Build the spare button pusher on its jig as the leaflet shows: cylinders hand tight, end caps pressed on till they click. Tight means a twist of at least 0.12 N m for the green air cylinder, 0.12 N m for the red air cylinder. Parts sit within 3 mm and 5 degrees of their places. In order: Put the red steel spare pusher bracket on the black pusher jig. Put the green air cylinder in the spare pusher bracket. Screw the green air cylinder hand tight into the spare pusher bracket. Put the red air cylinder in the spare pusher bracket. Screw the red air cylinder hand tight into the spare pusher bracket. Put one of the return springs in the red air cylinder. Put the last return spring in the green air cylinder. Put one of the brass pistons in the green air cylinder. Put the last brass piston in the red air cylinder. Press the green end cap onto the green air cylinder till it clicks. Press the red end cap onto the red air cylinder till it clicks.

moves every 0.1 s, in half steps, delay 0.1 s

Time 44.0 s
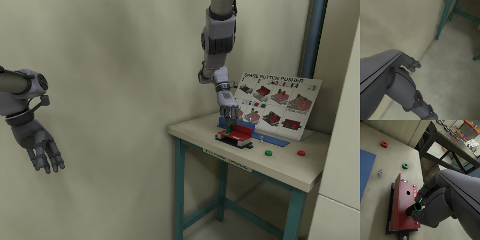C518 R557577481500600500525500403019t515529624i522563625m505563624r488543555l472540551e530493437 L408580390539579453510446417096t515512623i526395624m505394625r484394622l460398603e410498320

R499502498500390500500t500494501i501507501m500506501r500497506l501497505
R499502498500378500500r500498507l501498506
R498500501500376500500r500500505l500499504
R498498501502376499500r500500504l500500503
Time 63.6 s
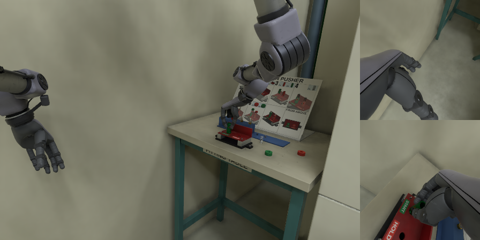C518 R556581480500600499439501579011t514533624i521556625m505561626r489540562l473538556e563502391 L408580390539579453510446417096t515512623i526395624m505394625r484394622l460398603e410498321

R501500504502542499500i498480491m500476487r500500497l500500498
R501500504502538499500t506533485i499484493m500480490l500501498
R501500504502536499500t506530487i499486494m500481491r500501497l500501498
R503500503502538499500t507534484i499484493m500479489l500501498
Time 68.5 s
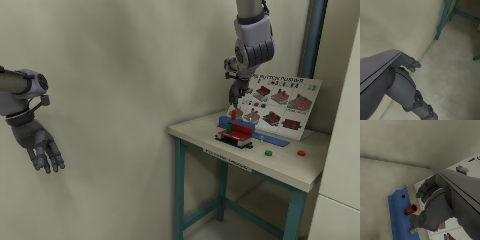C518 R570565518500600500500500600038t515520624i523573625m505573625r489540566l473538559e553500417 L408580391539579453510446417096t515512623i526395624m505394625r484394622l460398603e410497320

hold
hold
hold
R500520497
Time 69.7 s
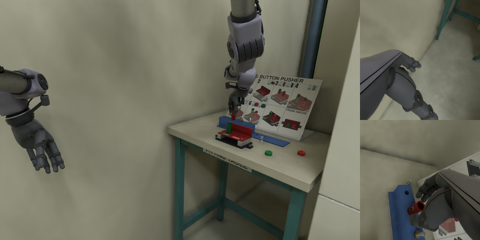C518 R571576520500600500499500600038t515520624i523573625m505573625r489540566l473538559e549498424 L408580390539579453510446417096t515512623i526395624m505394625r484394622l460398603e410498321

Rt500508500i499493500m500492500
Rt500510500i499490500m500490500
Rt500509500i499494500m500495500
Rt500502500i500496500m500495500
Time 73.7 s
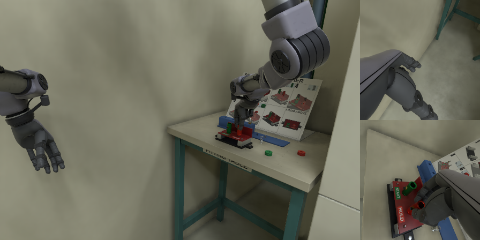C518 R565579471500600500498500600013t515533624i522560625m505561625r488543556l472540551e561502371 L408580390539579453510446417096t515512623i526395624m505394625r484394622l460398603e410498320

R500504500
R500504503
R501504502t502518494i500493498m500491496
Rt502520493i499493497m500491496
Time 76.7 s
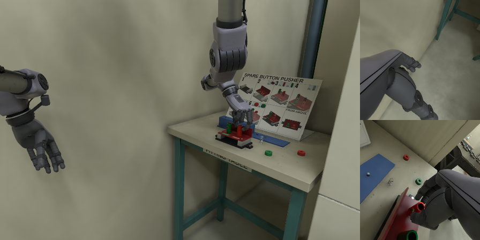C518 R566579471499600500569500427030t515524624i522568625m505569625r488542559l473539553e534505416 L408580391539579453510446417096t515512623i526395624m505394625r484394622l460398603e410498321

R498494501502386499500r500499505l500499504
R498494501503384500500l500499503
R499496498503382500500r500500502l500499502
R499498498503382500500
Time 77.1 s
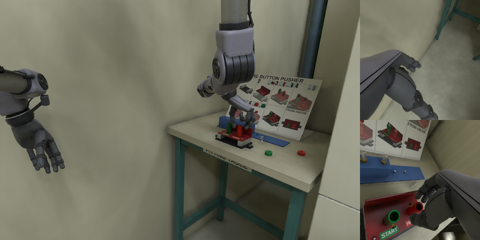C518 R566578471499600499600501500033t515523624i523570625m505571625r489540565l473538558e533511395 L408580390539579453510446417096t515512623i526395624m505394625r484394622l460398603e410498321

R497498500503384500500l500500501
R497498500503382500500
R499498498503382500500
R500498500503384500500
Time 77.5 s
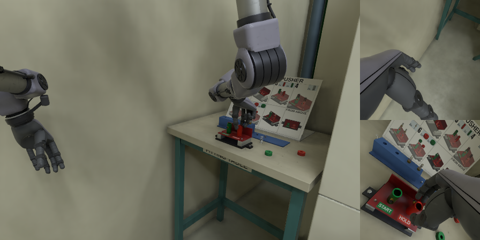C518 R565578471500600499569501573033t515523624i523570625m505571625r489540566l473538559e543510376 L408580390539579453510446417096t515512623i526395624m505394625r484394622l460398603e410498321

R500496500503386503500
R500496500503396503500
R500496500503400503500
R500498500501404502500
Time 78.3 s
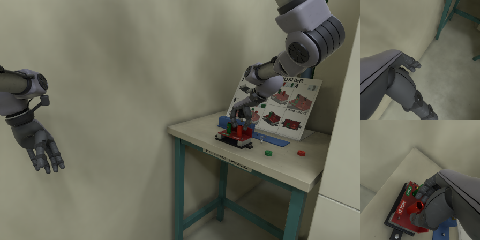C518 R565578470501600500434501575033t515523624i523570625m505571625r489540566l473538560e573496379 L408580390539579453510446417096t515512623i526395624m505394625r484394622l460398603e410498320

R500496503500388503500t500499500
R498496501500386503500t500503500i500497500m500496500
R500496500498384501500t500506500i499494500m500493500
R500498500498384501500t500510500i499491500m500491500
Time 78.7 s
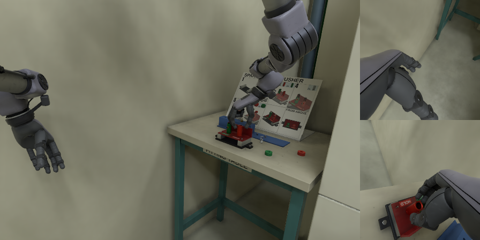C518 R566578471500600501400500506030t515524624i522568625m505568625r489540566l473538560e571496399 L408580390539579453510446417096t515512623i526395624m505394625r484394622l460398603e410498320

R498498501497384500500t500505500i500496500m500495500
R497498503497414500500i500496500m500499500
R497498500497458500500i500501500m500501500
Rt500509497i500495498m500495498r500500499l500500499
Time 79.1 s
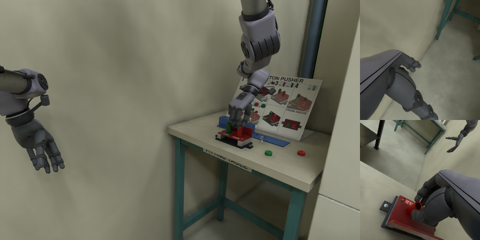C518 R566577471499600501418500442018t515530624i522562625m505563625r489540566l473538560e558496420 L408580391539579453510446417096t515512623i526395624m505394625r484394622l460398603e410498320

Rt502522492i499489496m500488495r500500497l500500497
Rt503527489i499487495m500486494
Ri499488496r500500497l500500497
R498500501500514500500t503526489i499488496m500487494r500500497l500500498
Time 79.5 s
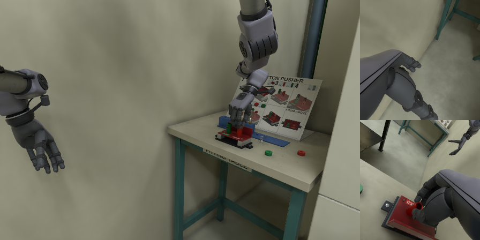C518 R566578470500600500419500441013t515533623i522560624m505561624r489540563l473538557e557496421 L408580390539579453510446417096t515512623i526395624m505394625r484394622l460398603e410498321

R498500501500560500500t503526490l500500498
R500500500500602500500t503524490i499489496m500488494r500500497l500500498
R500500500500622500500
R498500501500626500500t502524491m500488495r500501497l500501498
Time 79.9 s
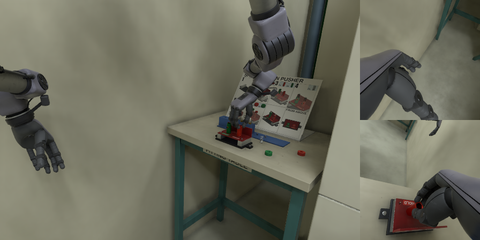C518 R566578471500600500401500486013t516533623i522560624m505561624r489540559l473538554e564496412 L408580390539579453510446417096t515512623i526395624m505394625r484394622l460398603e410498321

R497500500501626502500t502522492i499489496m500489495l500501498
R498500501503626500500t501521493i499490497m500489496r500501498
R500500500503614500500t501519493i499491497m500490496r500501499l500501499
R500502500503604500500t502518493i499492497r500501499l500501499
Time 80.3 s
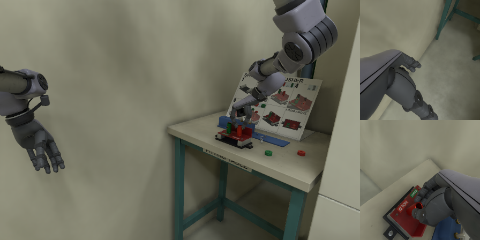C518 R565577471500600498426501567013t515533624i522560625m505561625r488541557l473539552e575495387 L408580390539579453510446417096t515512623i526395624m505394625r484394622l460398603e410498320

R501500502503596500500t502516494m500491496r500502499l500501499
R500500503502598499500t502515495i499493498l500501499
R501500502502596499500t501517494
R500500503502600496500t501518494i499492497
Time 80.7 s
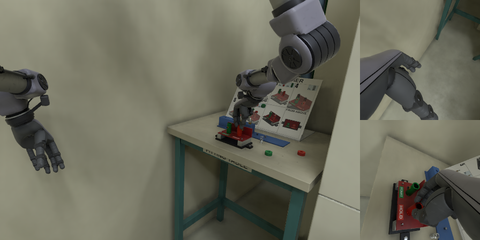C518 R565577471498600499487501599013t515532623i522560625m505561625r488543556l472540551e567499373 L408580390539579453510446417096t515512623i526395624m505394625r484394622l460398603e410498321

R501500502502602496500
R503500503500610497500
R503502503500618497500
R501502502499624496500
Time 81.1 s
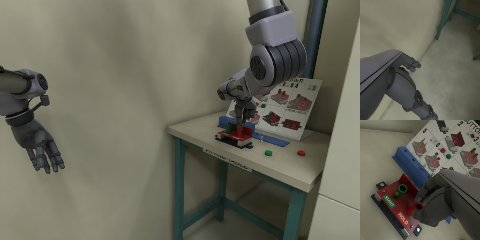C518 R565577471498600500557501582013t515532624i522560624m505561625r488543556l472540551e551507371 L408580390539579453510446417096t515512623i526395624m505394625r484394622l460398603e410498320

R503502500497628497500
R504502499497628497500
R504500499497628497500t503519493m500490496
R503500497496624498500
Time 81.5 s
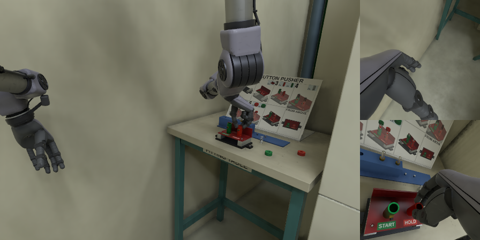C518 R565578472499600501600501506013t515532624i522559624m505561625r488543556l472540551e536511387 L408580391539579453510446417096t515512623i526395624m505394625r484394622l460398603e410498320

R502500496497626500500
R502500496497628500500t501509497i500496499m500495498
R502500496496628501500t499500500i500499500m500499500
R500500497496594501500t499499500i500501500m500501500
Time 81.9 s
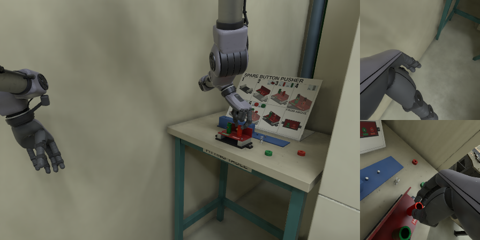C518 R566578471500600502567502426014t515532624i522560624m505561625r488543556l472540551e533507410 L408580390539579453510446417096t515512623i526395624m505394625r484394622l460398603e410498320

R499498498496552501500m500501500
R497500497t501500500i500501500
R499500498497500500500t501499500i500501500m500501500
R499500498500466500500t500495500i501505500m500506500r500499501l500500501
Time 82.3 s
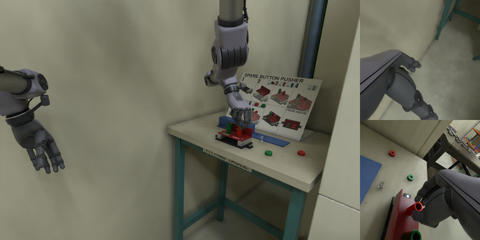C518 R566577471500600500539500408018t515530624i522562625m505563625r488543556l472540551e536503420 L408580390539579453510446417096t515512623i526395624m505394625r484394622l460398603e410498320

R498500501500418500500t500493500i501508500m500507500r500498505l500499504
R499502498500384500500m500506500r500497506l500499504
R497502500500374500500t500497500r500498507l500499505
R500500500502374499500i500502500r500499505l500499504
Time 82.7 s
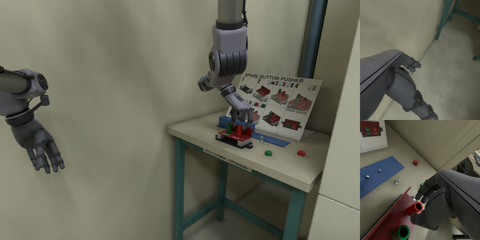C518 R566577471499600500583501444032t515523624i522569625m505570625r489540561l473539554e533507410 L408580390539579453510446417096t515512623i526395624m505394625r484394622l460398603e410498321

R500500500502374499500i500501501r500500504l500499504
R499500498502374499500
R498498501503376500500
R500498500503374500500
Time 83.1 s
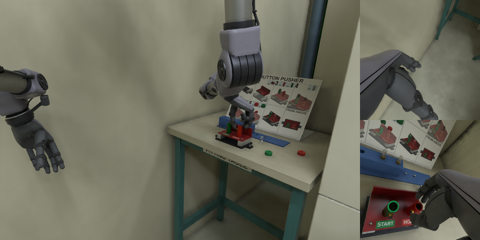C518 R565578471500600499596501529033t515523624i523571625m505570625r489540566l473538559e535511387 L408580390539579453510446417096t515512623i526395624m505394625r484394622l460398603e410498321

R500498497503372500500
R500498497504378502500
R500498500503386503500
R498498501503392503500
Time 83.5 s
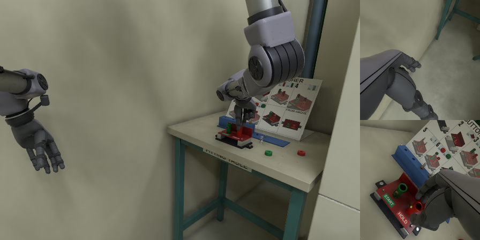C518 R565578471500600499539501592033t515523624i523570626m505570625r489540566l473538559e550507371 L408580390539579453510446417096t515512623i526395624m505394625r484394622l460398603e410498321

R498496501503400500500
R500498497501402502500
R502498499500402503500
R503498500500400503500
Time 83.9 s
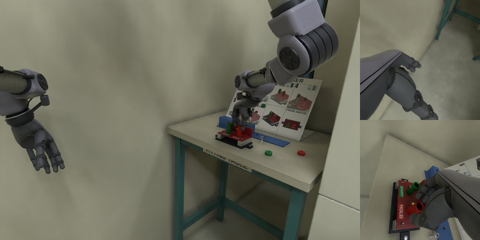C518 R565578470501600499470501595033t515523624i523570626m505570625r489540566l473538559e566500372 L408580390539579453510446417096t515512623i526395624m505394625r484394622l460398603e410498320

R501496502501398502500
R501496502500388503500
R501496502500378503500t500501501i500497500m500498501
R500494503500376503500t500505501i499494500m500495501
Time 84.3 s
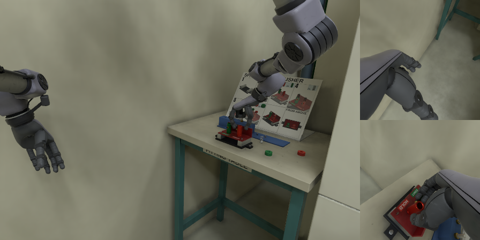C518 R565578470501600500412501548033t515523624i523570626m505570625r489540566l473538559e575495387 L408580390539579453510446417096t515512623i526395624m505394625r484394622l460398603e410498320

R498496501500376503500t500508500m500495500
R498498501497374503500t500506500i499494500m500494500
R498498501496384501500t500505500i500495500m500494500
R496496501497428500500t500502500i500498500m500498500
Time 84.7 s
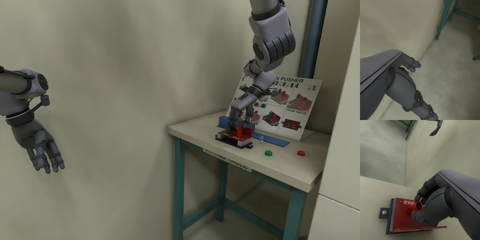C518 R566578471499600501407500464019t515530625i522563626m505564626r489540566l473538559e564496411 L408580390539579453510446417096t515512623i526395624m505394625r484394622l460398603e410498320

Rt501510497i500494498m500495498r500500499
Rt502520493i499490497m500492496r500500497l500500498
R500500500t503522492i499490496m500491495
R500500500498510501500t503520494i499490497m500492497r500500497l500500498
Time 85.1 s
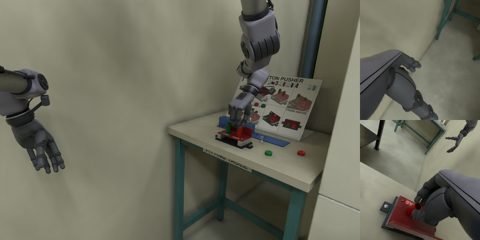C518 R566577471500600500416500445014t514532624i522560625m505560625r489540564l473538558e558496420 L408580390539579453510446417096t515512623i526395624m505394625r484394622l460398603e410498320

R500500500500552500500t502518494i499491497m500493497r500500497l500500498
R500500500499598498500l500500498
R500500497500620500500t502515495i499492497m500494497r500500497l500500498
R499500498501624502500t502513496m500494498l500500498
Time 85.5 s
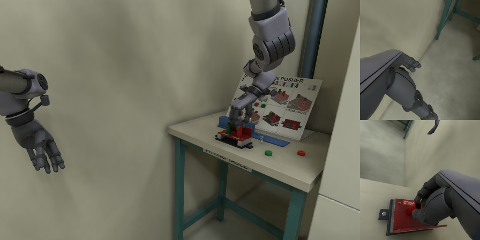C518 R565577471501600499401501488014t514532624i522560625m505560625r489540561l473538555e564496411 L408580390539579453510446417096t515512623i526395624m505394625r484394622l460398603e410498321

R500500500501626502500t502512496i499493498r500501497l500501498
R500500500501624502500m500495498l500501498
R500500500503616500500t503513496r500501498l500501498
R500500500503608500500
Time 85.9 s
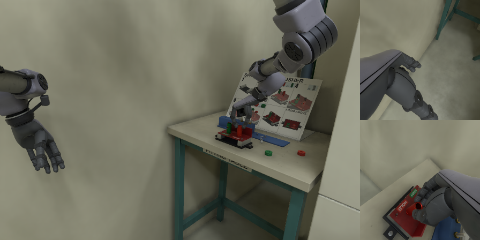C518 R565577471500600498426501567014t514532624i522561625m505561625r488541557l473539553e575495387 L408580390539579453510446417096t515512623i526395624m505394625r484394622l460398603e410498321

R500500500503602500500
R498500501502598499500t502514496i499492497m500494497r500501499l500501499
R498500501503596497500
R498500501502598496500
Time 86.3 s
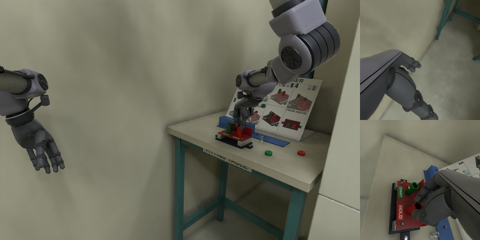C518 R565577471499600499488501599014t514532624i522561625m505561624r488542556l472540551e567499373 L408580390539579453510446417096t515512623i526395624m505394625r484394622l460398603e410498321

R500502503500604497500
R500502503500612497500t503515495i499490497m500493497r500501500
R501500502500618497500t503516495i499491497
R501500502500622497500t503517495m500493498
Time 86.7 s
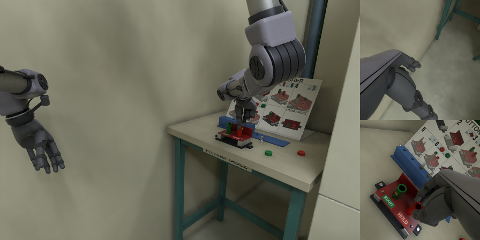C518 R565578471498600500560501580014t514532624i522560625m505560624r488543556l472540551e550507371 L408580390539579453510446417096t515512623i526395624m505394625r484394622l460398603e410498320

R501500502499624496500
R501502502497626497500
R503502500497628497500
R503500500497624500500t502515496i499492498m500494498
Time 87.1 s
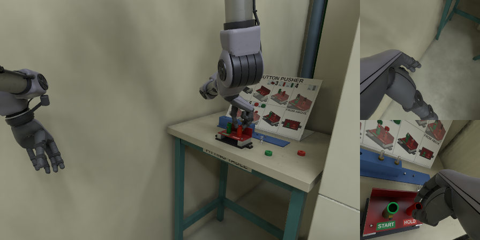C518 R566578471499600501600501505014t514532624i522560625m505560625r488543556l472540551e535511387 L408580390539579453510446417096t515512623i526395624m505394625r484394622l460398603e410498320

R502500499497626500500t502513496i499493498m500495498
R502502499497626500500t501506498i500497499m500498499
R500502497496624498500t501500500i500500499m500499500
R500500497496596501500i500501500m500501500
